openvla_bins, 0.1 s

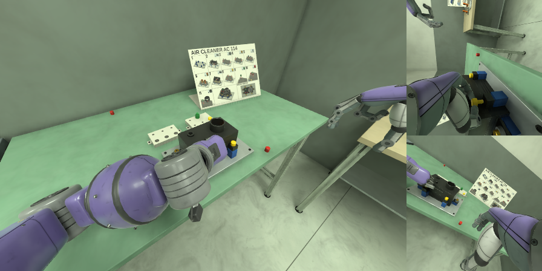R 349 -4 331, 0 75 66, -44 -59 68, 75, tips 15 2 124, 24 92 125, 6 91 125, -10 40 66. L -1 52 438, -35 6 94, -87 34 -35, 6, tips 17 -31 106, 19 -60 108, 7 -44 66, -10 -42 59. Base. Head 0 41. Camera 1267, 0 -75 -66

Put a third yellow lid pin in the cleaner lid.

128 128 128 128 128 128 198 128 128 128 128 128 128 128 128 128 128 128 128 128 128 128 128 128 128 7 128 128 128 128 128 128 128 128 128 128 128 128 128 128 128 128 128
